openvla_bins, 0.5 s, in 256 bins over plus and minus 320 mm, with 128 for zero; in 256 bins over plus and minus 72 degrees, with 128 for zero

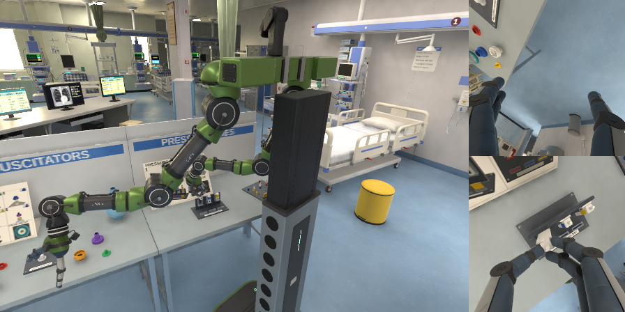R -214 230 1537, 19 79 59, 98 -22 -3, 4, tips 0 -12 145, 12 14 146, -12 5 144. L -660 400 888, -47 86 19, 82 50 -28, 126, tips 0 75 145, 12 -73 147, -12 -73 147. Base. Camera 1717, 2 -92 -39

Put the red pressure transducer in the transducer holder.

126 129 128 128 127 127 0 128 128 128 128 128 128 128 128 128 128 128 128 128 128 128 255 128 128 128 128 128 128 128 128 128 128 128 128
